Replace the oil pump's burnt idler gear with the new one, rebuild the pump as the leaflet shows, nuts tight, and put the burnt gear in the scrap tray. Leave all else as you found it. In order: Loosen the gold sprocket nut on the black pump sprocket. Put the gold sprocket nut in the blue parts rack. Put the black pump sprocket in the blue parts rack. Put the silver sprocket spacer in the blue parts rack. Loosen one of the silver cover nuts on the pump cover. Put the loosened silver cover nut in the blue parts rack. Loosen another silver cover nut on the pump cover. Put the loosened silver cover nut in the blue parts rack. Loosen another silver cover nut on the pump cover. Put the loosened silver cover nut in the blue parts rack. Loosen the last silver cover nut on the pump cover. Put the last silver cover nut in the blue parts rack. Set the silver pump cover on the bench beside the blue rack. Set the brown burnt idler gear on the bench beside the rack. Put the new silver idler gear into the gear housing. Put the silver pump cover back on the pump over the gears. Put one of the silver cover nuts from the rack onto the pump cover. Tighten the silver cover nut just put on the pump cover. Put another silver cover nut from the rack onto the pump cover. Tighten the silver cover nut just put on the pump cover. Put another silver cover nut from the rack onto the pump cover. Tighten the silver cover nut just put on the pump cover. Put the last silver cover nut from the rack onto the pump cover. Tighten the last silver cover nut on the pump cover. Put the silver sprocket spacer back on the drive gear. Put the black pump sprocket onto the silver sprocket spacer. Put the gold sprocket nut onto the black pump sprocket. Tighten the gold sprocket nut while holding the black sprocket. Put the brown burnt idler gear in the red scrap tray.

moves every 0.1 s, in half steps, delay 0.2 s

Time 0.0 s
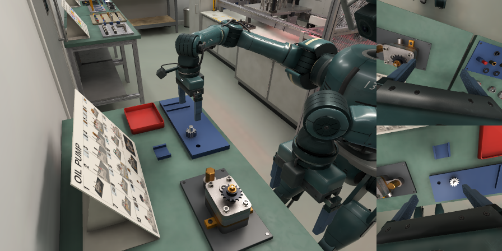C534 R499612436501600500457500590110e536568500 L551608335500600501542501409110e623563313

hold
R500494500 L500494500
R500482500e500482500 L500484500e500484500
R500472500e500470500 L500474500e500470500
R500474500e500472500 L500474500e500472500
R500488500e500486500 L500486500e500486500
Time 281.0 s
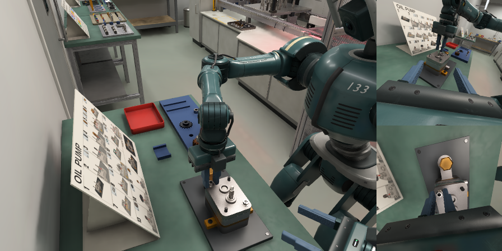C534 R513632374500600500586500550019e519582448 L553622337425514564565500576075e664586293

R500500500501388502500
R500500500500388500500
R500500500500388500500
R500500500501388502500
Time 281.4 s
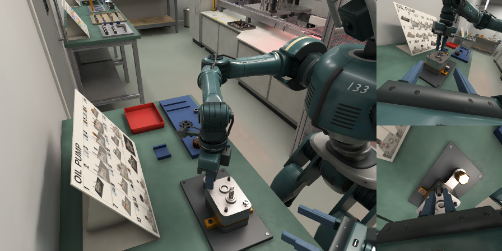C534 R513632374500600500517500598019e519582448 L553622337425514564565500576075e664586293

R500500500501388502500
R500500500500394500500
R500502500500430500500
R498502501500470500487
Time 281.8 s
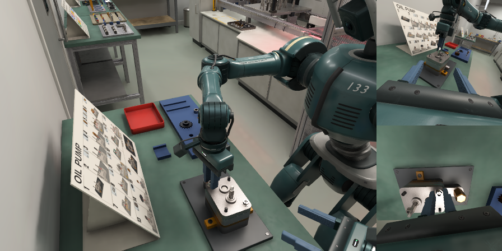C534 R513632374500600500436500577019e519582448 L553622337425514564565500576075e664586293

R500500500500490500500
hold
hold
R498500501500508500500
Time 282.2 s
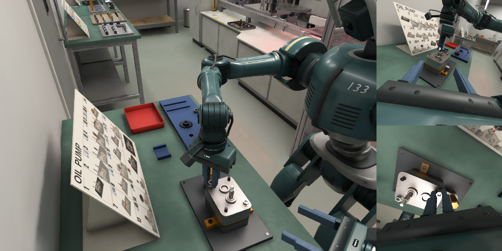C534 R513632374500600500414500551013e519582448 L553622337425514564565500576075e664586293

R498500501500550500500
R498500501500594500500
R500500500500614500500
R500500500500616500500
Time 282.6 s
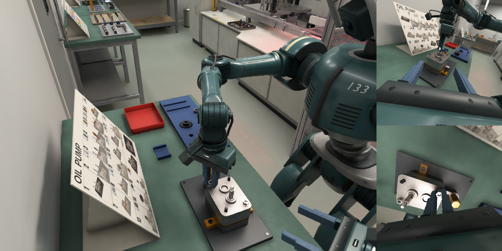C534 R513632374500600500424500565012e519582448 L553622337425514564565500576075e664586293

R500500500499616498500
R500500500499614498500
R500500500501616497500
R500500500501616497500
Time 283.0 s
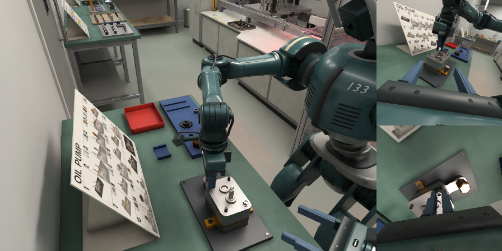C534 R513632374500600500513500599012e519582448 L553622337425514564565500576075e664586293

R500500500500616500500
R500500500500616500500
R500500500500616500500
R500500500500616500500
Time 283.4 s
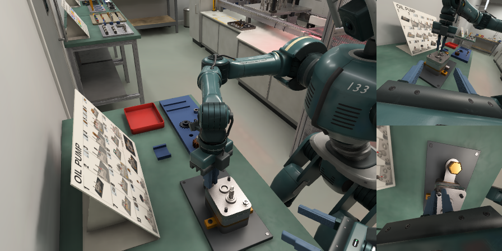C534 R513632374500600500579500562012e519582448 L553622337425514564565500576075e664586293

R500500500499616498500
R500500500499616498500e500488500
R500500500500616500500
R500500500500616500500
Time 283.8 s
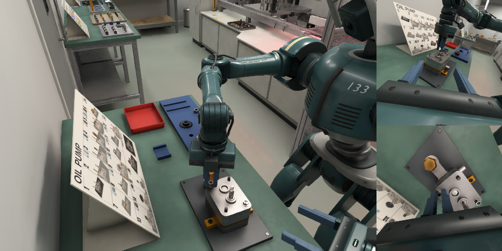C534 R513632374500600500597500477012e519582448 L553622337425514564565500576075e664586293

R500500500499614498500
R500500500499618498500
R500500500501616497500
R500500500501616497500
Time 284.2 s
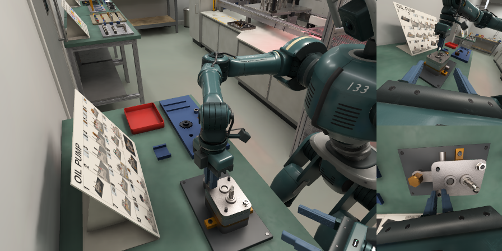C534 R513632374500600500543500410012e519580448 L553622337425514564565500576075e664586293

R500500500500616500500
R500500500500614500500
R500500500499602498500
R500498500499584498510
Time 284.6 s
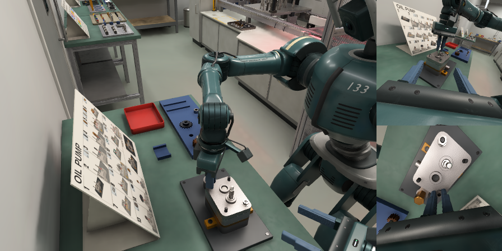C534 R513632374500600500457500410012e519579448 L553622337425514564565500576075e664586293

R500498500500550500507
R500498500500516500500
hold
hold
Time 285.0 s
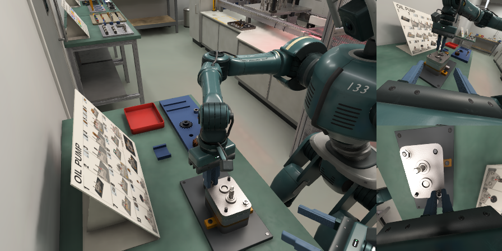C534 R513632374500600500413500451012e519579448 L553622337425514564565500576075e664586293

hold
hold
hold
hold
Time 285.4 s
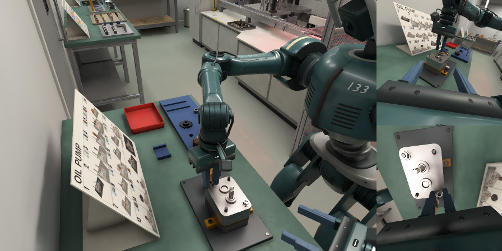C534 R513632374500600500412500452019e519579448 L553622337425514564565500576075e664586293

hold
R500502500500452500500
R500502500500404500500
R500500500501390502500
R500500500501388502500
R500500500500388500500
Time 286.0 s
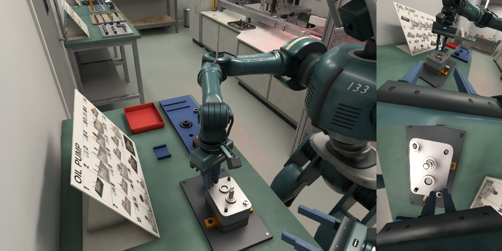C534 R513632374500600500435500424019e519579448 L553622337425514564565500576075e664586293

R500500500500390500500
R500500500500388500500
R500500500500388500500
R500500500499388503500
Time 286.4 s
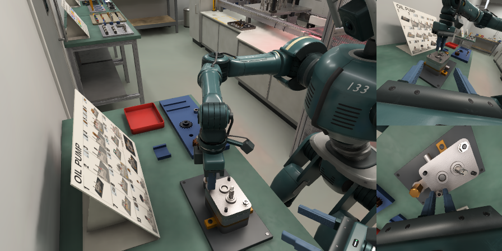C534 R513632374500600500516500401019e519580448 L553622337425514564565500576075e664586293

R500500500499388503500
R498500501500388500500
R500500500500388500500
R500500500500386500500
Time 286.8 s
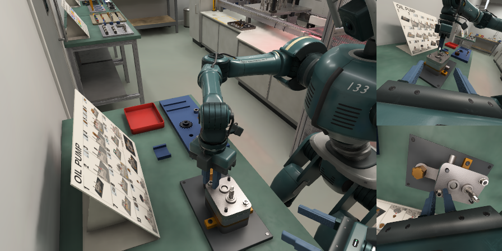C534 R513632374500600500585500448019e519581448 L553622337425514564565500576075e664586293

R500500500500388500500
R500500500498388501500
R500500500498388501500
R500500500501388502500
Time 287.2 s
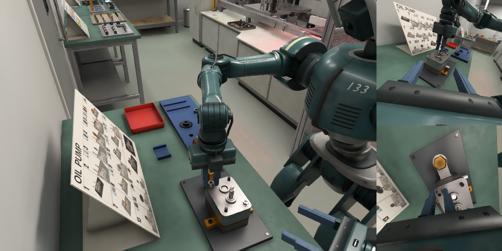C534 R513632374500600500595500531019e519581448 L553622337425514564565500576075e664586293

R500500500501388502500
R500500500500386500500
R500500500500388500500
R500500500500388500500
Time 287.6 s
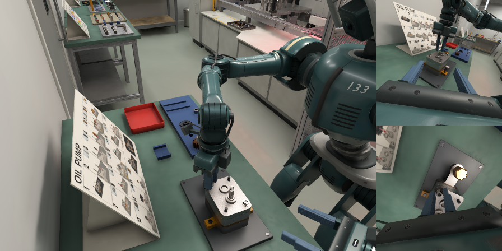C534 R513632374500600500538500592019e519582448 L553622337425514564565500576075e664586293

R500500500500388500500
R500500500501388502500
R500502500501394502500
R500500500500430500500
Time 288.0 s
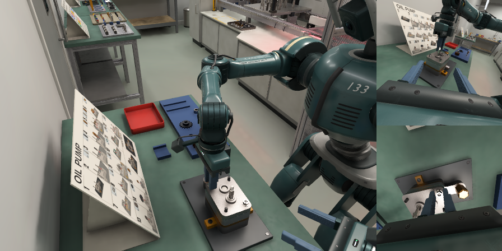C534 R513632374500600500455500589019e519582448 L553622337425514564565500576075e664586293

R500500500500468500487
R501500502500488500500
hold
hold
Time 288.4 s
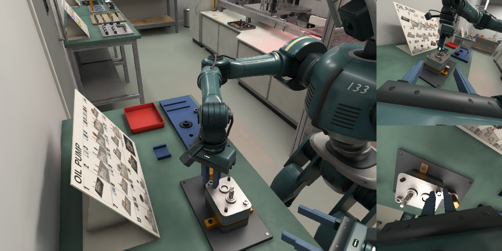C534 R513632374500600500415500552017e519582448 L553622337425514564565500576075e664586293

R500500500500510500500
R500500500500550500500
R498500501500594500500
R500500500500614500500
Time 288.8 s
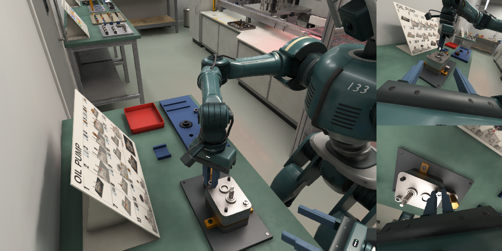C534 R513632374500600500416500553012e519582448 L553622337425514564565500576075e664586293

R500500500499616498500
R500500500499616498500
R500500500499616498500
R500500500500616500500
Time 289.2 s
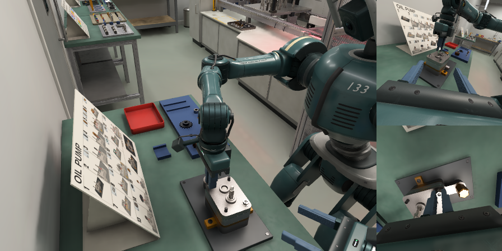C534 R513632374500600500479500598012e519582448 L553622337425514564565500576075e664586293

R500500500500616500500
R500500500499616498500
R500500500499616498500
R500500500499616498500
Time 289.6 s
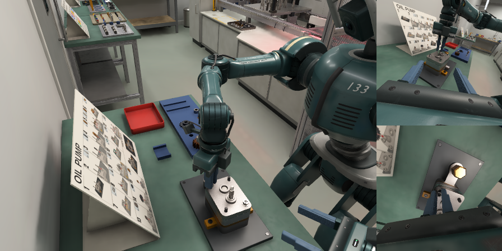C534 R513632374500600500563500578012e519582448 L553622337425514564565500576075e664586293

R500500500500618500500
R500500500500616500500
R500500500499616498500
R500500500499616498500
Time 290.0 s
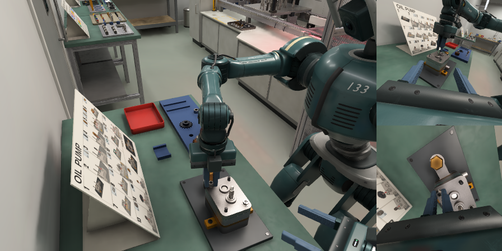C534 R513632374500600500600500499012e519582448 L553622337425514564565500576075e664586293

R500500500501616497500
R500500500502616499500
R500500500500616500500e500492500
R500500500500616500500
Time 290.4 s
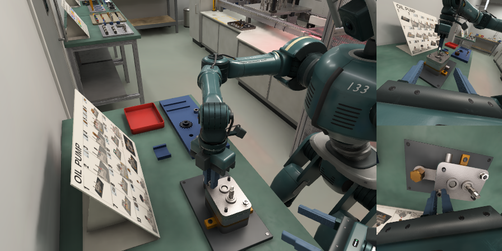C534 R513632374500600500562500422012e519582448 L553622337425514564565500576075e664586293

R498500501499616498500
R498500501499616498500
R500500500502616499500
R500500500502602499500
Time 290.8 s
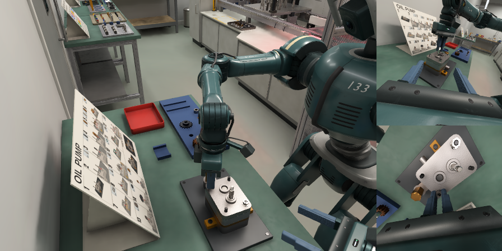C534 R513632374500600499479499402012e519581448 L553622337425514564565500576075e663586292

R500500500500584500510
R500500500500548500507
hold
R500500500
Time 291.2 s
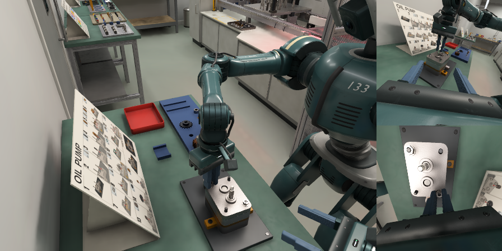C534 R513633374499600500416499445018e519580448 L553622337425514564565500576075e663586292

R500500500499500498500
hold
R500500500500500500500
R500500500
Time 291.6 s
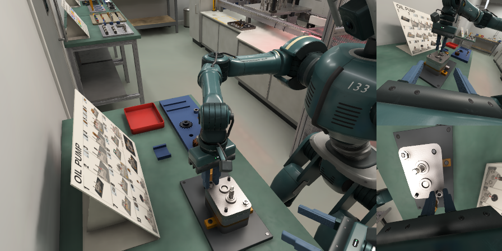C534 R513632374500600500412500452019e519580448 L553622337425514564565500576075e663586292

hold
R500500500500492500500
R500500500500452500500
R500500500500410500500
R500500500501390502500
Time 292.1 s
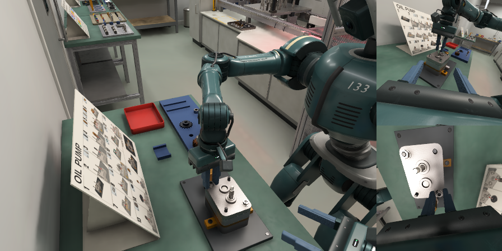C534 R513633374500600500416500445019e519580448 L553622337425514564565500576075e663586292

R500500500501388502500
R500500500500388500500
R500500500500388500500
R500500500498388501500
